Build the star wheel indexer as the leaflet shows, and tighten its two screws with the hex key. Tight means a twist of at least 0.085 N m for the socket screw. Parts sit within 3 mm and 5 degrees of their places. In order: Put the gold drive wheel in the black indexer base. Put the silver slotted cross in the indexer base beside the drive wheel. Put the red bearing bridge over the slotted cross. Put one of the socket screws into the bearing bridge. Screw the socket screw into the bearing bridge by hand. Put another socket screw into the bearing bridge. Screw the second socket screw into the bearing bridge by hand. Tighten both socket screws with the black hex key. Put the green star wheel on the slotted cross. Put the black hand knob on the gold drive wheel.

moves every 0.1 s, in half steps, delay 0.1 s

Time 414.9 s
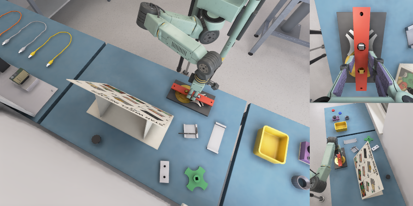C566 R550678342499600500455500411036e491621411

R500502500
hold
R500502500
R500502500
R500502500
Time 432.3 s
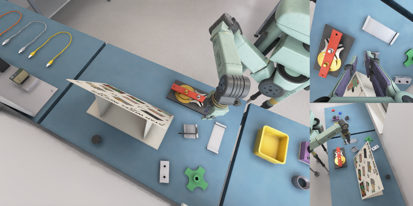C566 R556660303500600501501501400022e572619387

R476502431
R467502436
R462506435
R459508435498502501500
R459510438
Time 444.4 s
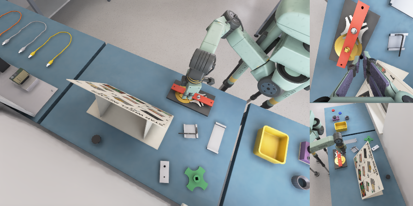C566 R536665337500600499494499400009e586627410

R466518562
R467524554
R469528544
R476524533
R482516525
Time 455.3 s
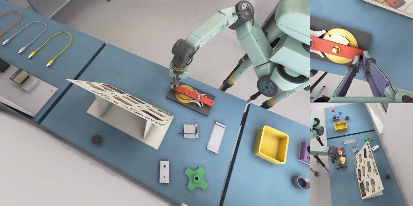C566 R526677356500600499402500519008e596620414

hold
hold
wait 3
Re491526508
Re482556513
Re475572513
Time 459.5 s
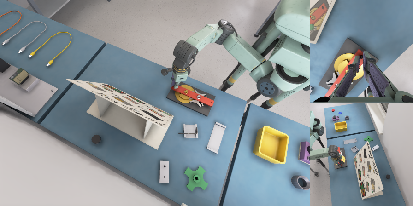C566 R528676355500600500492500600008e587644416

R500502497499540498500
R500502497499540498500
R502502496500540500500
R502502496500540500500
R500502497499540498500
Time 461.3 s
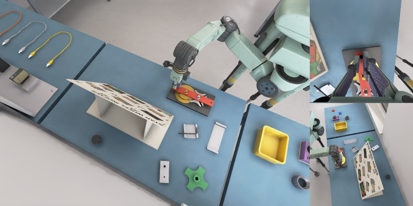C566 R528676354499600500555501583008e589640416

hold
R500500500500500500510
hold
hold
hold
hold
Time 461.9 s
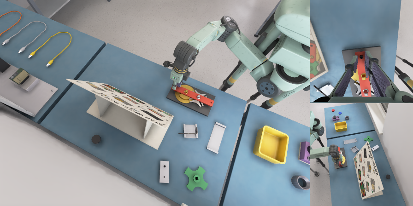C566 R528676354499600500555501583018e589640416

hold
R500494497499498498500e502490499
R500488497e503478497
R502484499e506472498
R500486500e507472496
R500492500
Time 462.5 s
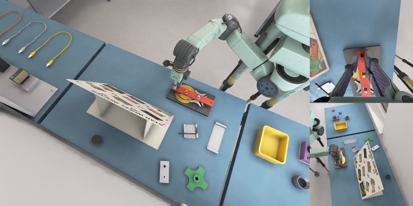C566 R528674353500600499555501584018e590635415

hold
hold
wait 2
R500500497 B500500499
R499500493500498500500 B500501497
R499500490 B499501495
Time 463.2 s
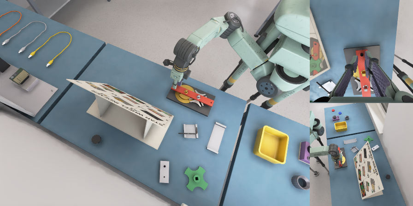C566 R528673353500600499554501584018e590634415

R500500487500498500500 B499502493
R502500483500496500500 B499502491
R502500477500494500500 B499502489
R499500474500494500500 B499503488
R501500473500494500500 B499504486
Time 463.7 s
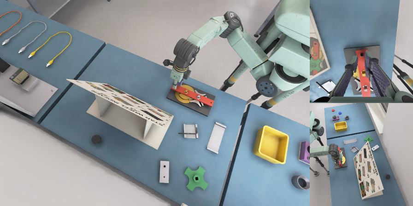C566 R527673353500600499554501584018e589634416

R503500469500494500500 B499504485
R502500465500494500500 B499504483
R501500463500494500500 B498504481
R501500460500492500500 B498504480
R502500462500490500500 B498505479
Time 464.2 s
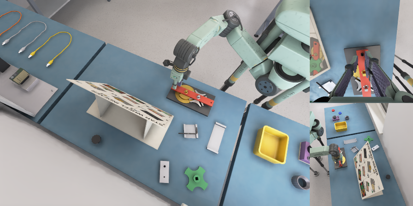C566 R528673353500600499555500584018e588633417

R503500456500490500500 B498505478
R501500455500492500500 B498505477
R501500455500492500500 B498506477
R501500455498490501500 B498506476
R504500452498490501500 B498506476
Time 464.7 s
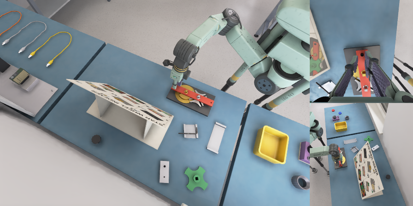C566 R528673353500600500554500584018e587632418

R502500452500490500500 B498506475
R502500452500490500500 B498506476
R503500453500490500500 B498505476
R503500453499490498500 B497505476
R501500455499490498500 B497505476
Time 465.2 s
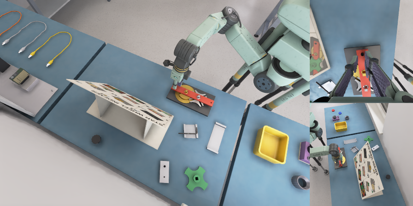C566 R528673353500600499554500584018e586631419

R501500455500492500500 B498506477
R501500457500492500500 B499506478
R502500459500492500500 B498505479
R502500462498492501500 B498504480
R502500465498492501500 B498504482
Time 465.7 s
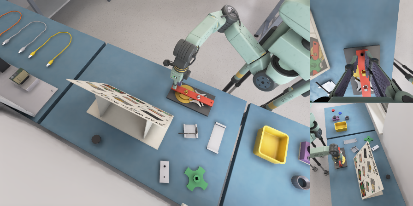C566 R528673353500600499554500584018e585629421

R502500467500494500500 B499504483
R501500470500494500500 B499504485
R499500474500494500500 B499503486
R501500476 B499503488
R502500480500496500500 B499502490
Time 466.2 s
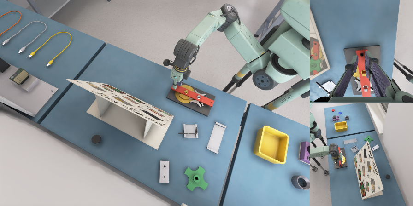C566 R528673353500600499555500584018e585629421

R500500484 B499502492
R500500487500498500500 B499502493
R501500492500498500500 B499501495
hold
hold
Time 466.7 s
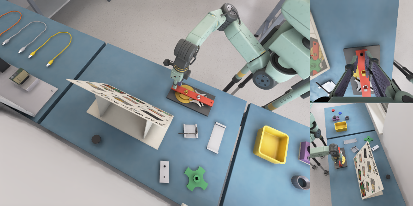C566 R528673353500600499555500584018e585628422

hold
hold
R501500502500484500500
R501500502500464500500
R500502503500442500500
R501502504500424500500
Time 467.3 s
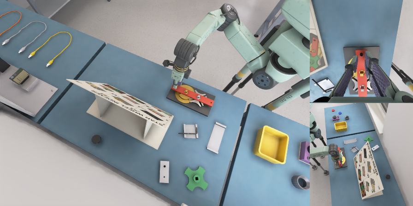C566 R528673354500600499539500592018e584631422

R501502504500420500500e505498503
R499502506500418500500
R499502506500418500500
R498502504498418501500e505494503
R498500504498418501500
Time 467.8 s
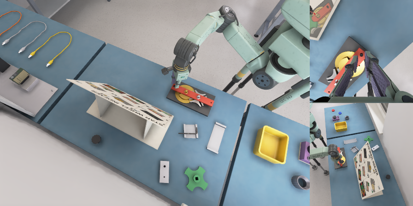C566 R528674355500600499458501591018e584632423

R498500504501416502500
R495504504500416500500e502496499
R495502504500418500500e506488501
R497498505500418500500
R496502501498420501500e499502498
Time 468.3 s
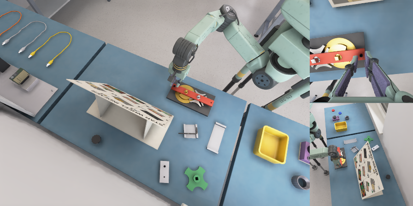C566 R527674356500600500410500543018e584632423

R494504502500418500500e504492499
R496502501501416502500
R494500499498418501500
R494502499500418500500e499496498
R494502499500416500500e500488497
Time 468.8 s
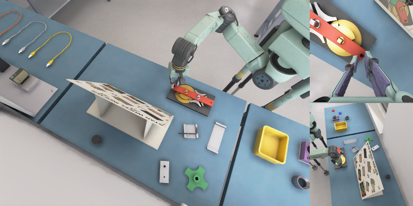C566 R525674356500600499405500469018e584633423

R497500497501416502500
R497502497498416501500e496508498
R497502497500418500500e500492497
R497502497500418500500
R499500496501416502500
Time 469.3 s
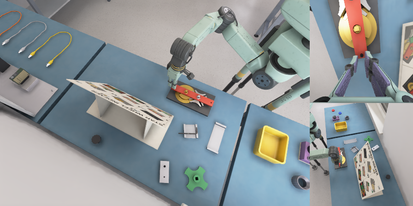C566 R525675355500600499454500411018e583632422

R499502496500418500500e500496497
R501502494500416500500e503486497
R500502497500420500500
R500502497498422501500
R500502497498434501500
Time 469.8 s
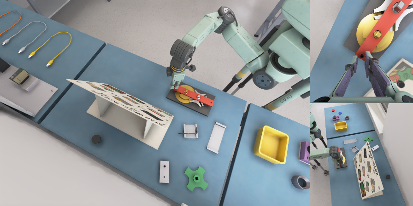C566 R525675354500600499528499404018e582634422

R500500497500452500500
R500500497500474500500
R500500500
hold
hold
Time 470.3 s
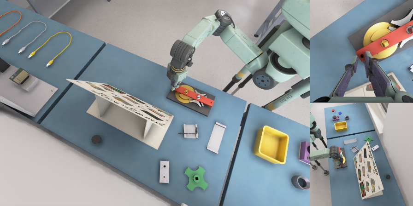C566 R525675354500600499555499416018e581636422

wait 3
R502502499
R500504497
R502504496
hold
R502502499
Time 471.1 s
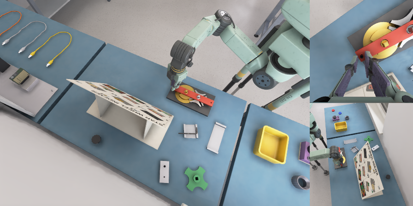C566 R525676353500600499555499416018e581636422

hold
hold
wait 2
R500500500500500500489
hold
hold
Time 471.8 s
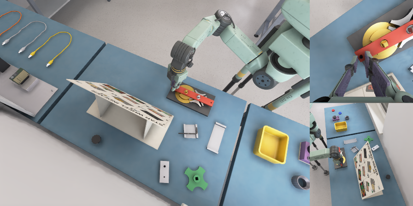C566 R525676353500600499555499416012e581637422

hold
hold
hold
R500500500500500500497
hold
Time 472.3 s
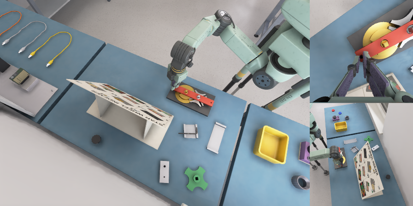C566 R525676353500600499555499416008e581636422

hold
hold
hold
R500500500500508500500
R500502500500524500500
R500502500500536500500
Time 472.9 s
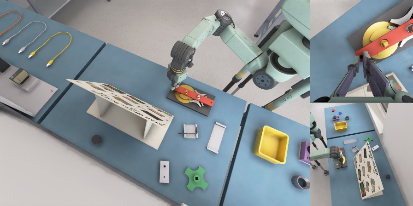C566 R525676353500600499548499412008e581636422

R500504503500540500500
R500504503500540500500
R500502503502542499500
R500502503500540497500
R501504502500540500500
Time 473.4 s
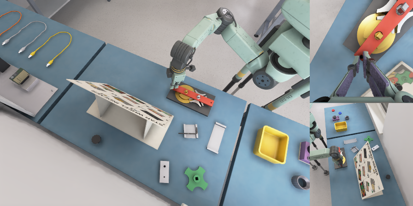C566 R525676354500600499512499401008e582633422

R501502502500540500500
R501502502500540500500
R501502502500540500500
R501504502500540500500
R500504503499540498500
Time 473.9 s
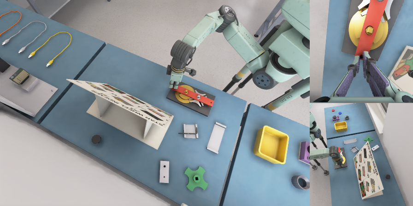C566 R525676355500600499475499403008e584631422

R501502504499540498500
R501502502502538499500
R501502502502540499500
R503502503500540500500
R503502503500540500500
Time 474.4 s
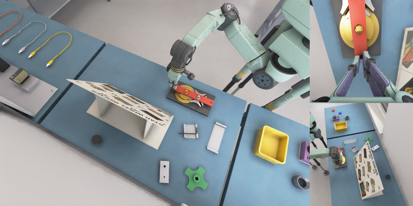C566 R525676355500600499441499419008e585628422

R503502503500540500500
R503502503502540499500
R501502502502530499500
R501502502500516500500
R501502502500504500500
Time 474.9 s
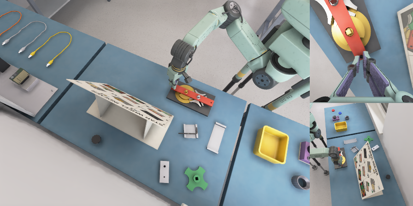C566 R525676355500600499420499440008e587625422

hold
hold
R500500500500500500500
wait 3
R500500500500500500510
hold
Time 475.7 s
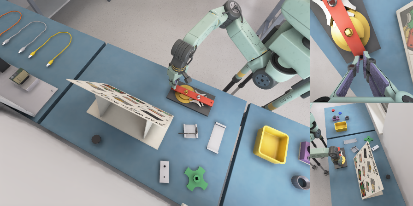C566 R525676355500600499420499440009e587625422

hold
hold
hold
hold
R501496502
R501492502500498500500
